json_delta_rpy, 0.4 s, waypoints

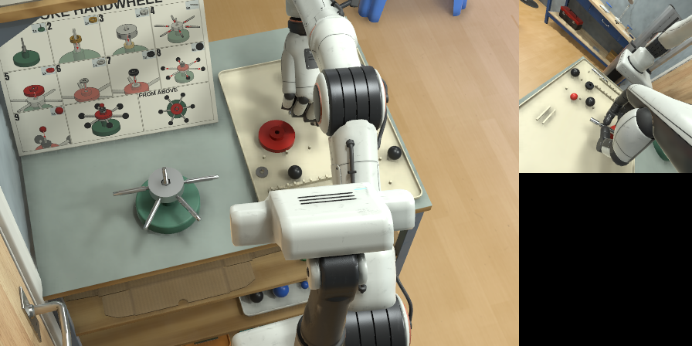R 608 -111 949, 4 9 -100, -100 6 -4, 0, tips 25 55 154, 26 79 156, 9 63 92, -15 60 82, -31 58 74. Base. Camera -352 344 2333, 51 -19 -84, -30 -95 3

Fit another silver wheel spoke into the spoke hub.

{"arm": {"position": {"x": -8.3, "y": 40.2, "z": 13.4}, "rotation": {"roll": 11.1, "pitch": -10.7, "yaw": 26.2}, "thumb": {"thumb_x": 0.1, "thumb_y": 2.8, "thumb_z": -1.2}, "index": {"index_x": 0.8, "index_y": -2.0, "index_z": -1.2}, "middle": {"middle_x": 0.0, "middle_y": 0.0, "middle_z": -0.1}, "ring": {"ring_x": 0.2, "ring_y": 0.0, "ring_z": 0.1}, "little": {"little_x": 0.7, "little_y": -0.2, "little_z": 0.3}}, "base": {"forward": 0.0, "left": 0.1, "turn_left": 0.0}}
